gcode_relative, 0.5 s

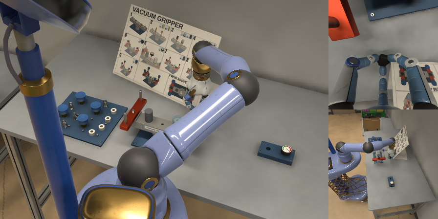R 566 -128 73, 0 0 -100, 82 57 0, 24, tips 0 -20 146, 16 10 146, -19 10 146. Base. Camera -602 -137 1145, 73 9 -68, 13 -99 1

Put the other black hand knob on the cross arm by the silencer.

G91 G1 X0.1 Y0.1 Z1.9 A0.0 B0.0 C0.0 S9.3
M100 (index) 0.9 -1.3 -0.5
